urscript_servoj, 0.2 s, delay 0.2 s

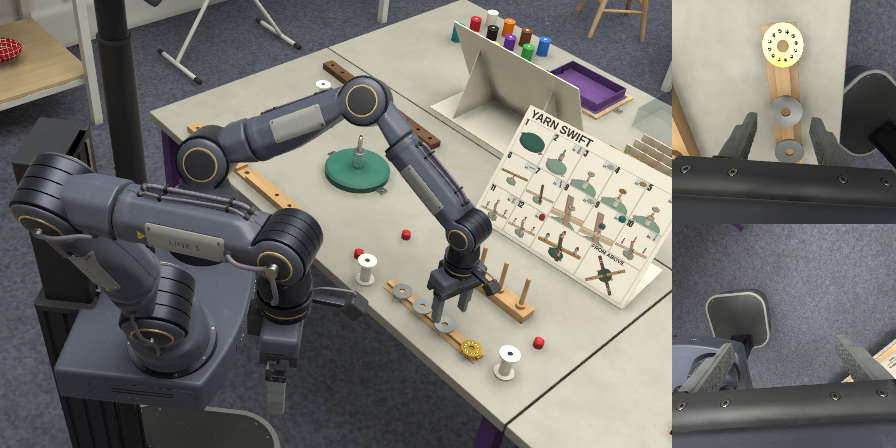R joints -3 -13 -14 91 -23 96 -15, 288 -398 414, 0 0 -100, 0 -100 0, 110. L joints -5 64 15 69 -39 59 -19, 582 74 60, 0 0 -100, -82 -58 0, 57. Torso joints 594. Base. Camera 357 -1062 1260, -2 75 -66, 99 8 7
servoj([-0.0474, -0.2194, -0.2499, 1.5927, -0.3994, 1.6800, -0.2592]) # right
rq_move(0) # right
servoj([-0.0788, 1.1125, 0.2564, 1.2068, -0.6864, 1.0310, -0.3329]) # left
rq_move(122) # left
set_torso([0.594])
set_base([0.000, 0.000, 0.0000])

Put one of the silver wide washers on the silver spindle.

servoj([-0.0705, 1.1619, 0.2334, 1.2192, -0.7035, 0.9661, -0.3174]) # left
set_base([0.000, 0.000, 0.0001])
